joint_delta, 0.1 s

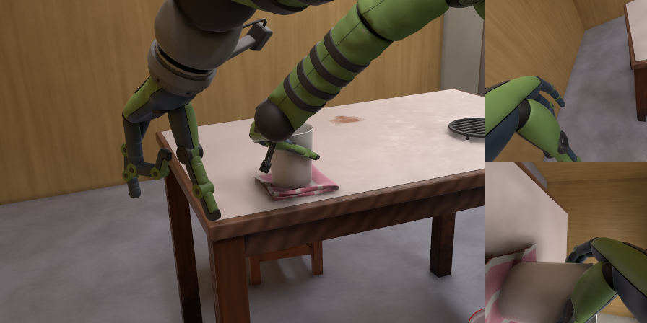R joints -63 81 -55 95 139 -47 -116, 627 -159 87, -18 -82 -54, 96 -27 10, 97, tips 18 -25 142, 24 87 144, 7 86 145. L joints 98 37 99 121 -72 42 21, 520 420 221, 0 0 -100, -98 17 0, 74, tips 15 21 143, 15 -103 143, 6 -33 81. Torso joints 427. Camera 176 857 452, 46 -82 -33, -88 -47 -7

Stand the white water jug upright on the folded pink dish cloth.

R502503502498500501503485t500511504i499494500m500485497 L500500500500500500500501t500500500i500500500m500500500
